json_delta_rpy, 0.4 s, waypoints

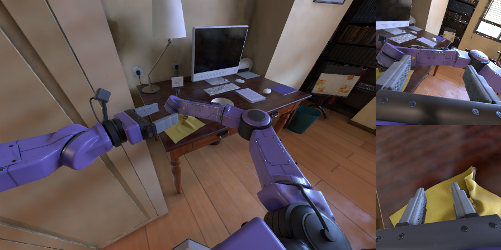R 753 -265 66, 72 -27 -64, -35 -94 0, 45. L 437 -112 288, 28 -96 -7, -95 -29 12, 94. Camera 126 -38 504, 68 -34 -65, -45 -89 0

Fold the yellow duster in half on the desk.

{"right": {"position": {"x": -10.8, "y": -86.1, "z": 5.2}, "rotation": {"roll": -0.4, "pitch": 0.6, "yaw": -17.8}, "grip": 0.43}, "left": {"position": {"x": -0.2, "y": -0.1, "z": 0.0}}}
